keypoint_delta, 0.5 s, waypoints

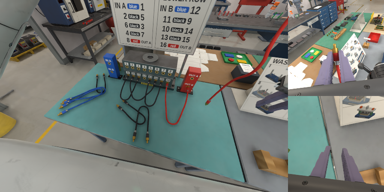R 502 335 212, 17 96 23, 80 0 -59, 30. L 377 -67 304, 87 41 29, 32 0 -95, 15. Base. Head 10 52. Camera 1364, 0 79 62, 100 0 0

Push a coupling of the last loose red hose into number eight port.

R500499500499500500500500501 L499499500496500514505500486 B500500500 E500500
